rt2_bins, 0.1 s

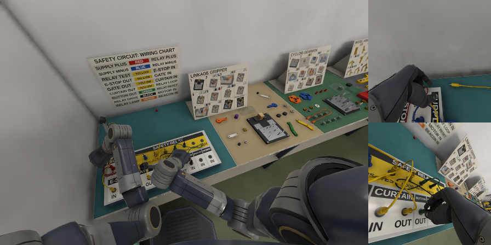R 345 -45 78, -7 -19 -98, 93 -36 0, 0, tips 14 41 124, 24 57 126, 6 48 124, -10 41 60, -21 40 55. L 443 310 103, 30 17 -94, 48 -88 -1, 12, tips 15 -27 125, 15 -66 126, 6 -43 74, -10 -41 66, -21 -39 60. Base. Head -11 52. Camera 105 -14 707, 61 -12 -78, -19 -98 0

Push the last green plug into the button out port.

0 128 128 129 128 128 128 218 128 126 128 128 128 128 128 128 128 128 128 130 128 128 129 128 128 128 128 128 128 222 128 128 128 128 128 128 128 128 128 128 128 128 128 128 128 128 128 128 128 128
